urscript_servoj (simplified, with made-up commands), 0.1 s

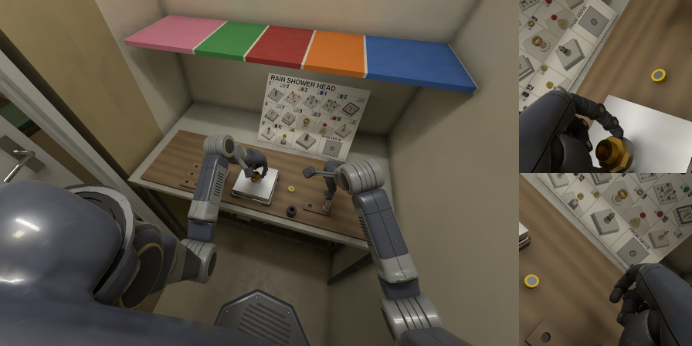R joints 9 32 -43 95 8 -84 23, 521 -29 143, 0 -1 -100, 97 25 0, 32, tips 16 14 108, 16 79 109, 6 44 74, -10 40 66, -21 39 60. L joints 12 19 1 92 24 -82 -39, 516 217 84, 0 0 -100, -87 49 0, 10, tips -2 -28 124, 32 -62 126, 7 -44 69, -10 -41 63, -22 -41 56. Torso joints 656. Camera 102 29 689, 56 24 -79, 39 -92 0
right: servoj([0.1594, 0.5644, -0.7541, 1.6638, 0.1471, -1.4679, 0.4053])
right: rq_move(169)
right: set_thumb([0.016, 0.014, 0.108])
right: set_index([0.016, 0.079, 0.109])
right: set_middle([0.006, 0.044, 0.074])
right: set_ring([-0.010, 0.040, 0.066])
right: set_little([-0.021, 0.039, 0.060])
left: servoj([0.2073, 0.3279, 0.0124, 1.6103, 0.4158, -1.4376, -0.6851])
left: rq_move(227)
left: set_thumb([-0.002, -0.028, 0.124])
left: set_index([0.032, -0.062, 0.126])
left: set_middle([0.007, -0.044, 0.069])
left: set_ring([-0.010, -0.041, 0.063])
left: set_little([-0.022, -0.041, 0.056])
set_torso([0.656])

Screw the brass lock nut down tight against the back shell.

right: rq_move(170)
right: set_thumb([0.015, 0.014, 0.108])
right: set_index([0.016, 0.080, 0.109])
right: set_middle([0.006, 0.043, 0.074])
right: set_ring([-0.010, 0.040, 0.065])
left: servoj([0.2078, 0.3283, 0.0128, 1.6088, 0.4167, -1.4376, -0.6871])
left: rq_move(216)
left: set_thumb([-0.004, -0.024, 0.124])
left: set_index([0.033, -0.066, 0.126])
left: set_little([-0.021, -0.041, 0.056])
